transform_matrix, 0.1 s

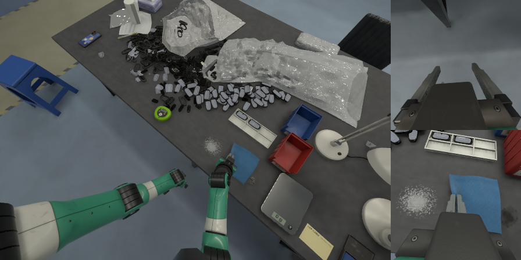R 475 0 784, 64 5 -76, 7 -100 0, 3. L 219 131 606, 0 0 -100, 0 -100 0, 80. Base. Camera 242 37 1542, 27 24 -93, 65 -76 0
right matrix: 0.763 0.073 0.643 0.475 0.054 -0.997 0.049 0.000 0.645 -0.003 -0.765 0.784; gripper: 0.003
left matrix: 1.000 0.000 0.000 0.219 0.000 -1.000 0.000 0.131 0.000 0.000 -1.000 0.606; gripper: 0.080
base: 0.000 0.000 0.000

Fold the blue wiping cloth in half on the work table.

right matrix: 0.762 0.071 0.643 0.475 0.053 -0.997 0.048 0.000 0.645 -0.003 -0.764 0.785; gripper: 0.002
